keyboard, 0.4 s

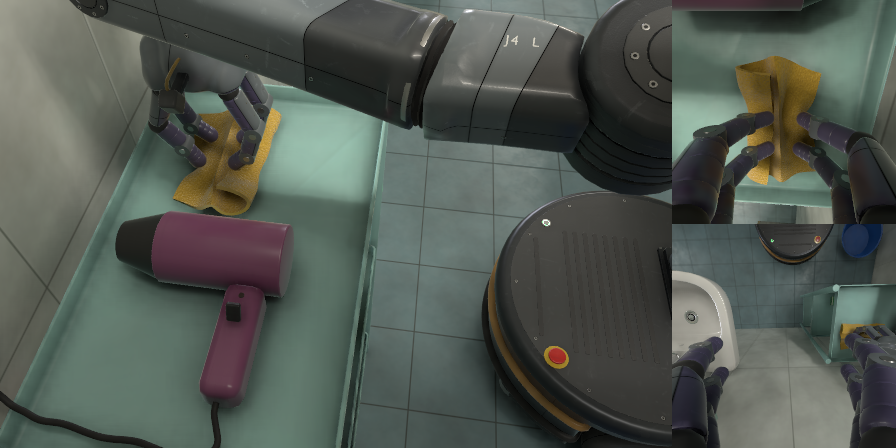R -24 233 801, 0 100 0, -15 0 -99, 151, tips 22 -87 176, 22 87 176, -22 87 176, -22 -87 176. L -145 530 510, 5 100 -2, -99 5 15, 27, tips 22 24 175, 22 -22 175, -22 -21 175, -22 22 176. Camera 1356, -1 81 59, 100 1 0

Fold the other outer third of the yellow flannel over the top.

-
